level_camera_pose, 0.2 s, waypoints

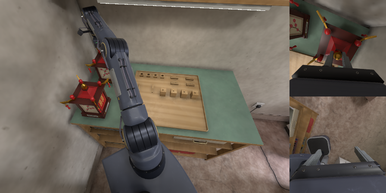R 545 376 -307, 0 100 0, 47 0 -88, 110. L -273 497 700, 0 100 0, -14 0 99, 27. Base. Head 62 55. Camera 723, 0 82 57, 100 0 0
R636594173500600500547500412110 L432624425500600500486500599027 B500500500 E500500

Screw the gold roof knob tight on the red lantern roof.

L432625425500600500526500597025
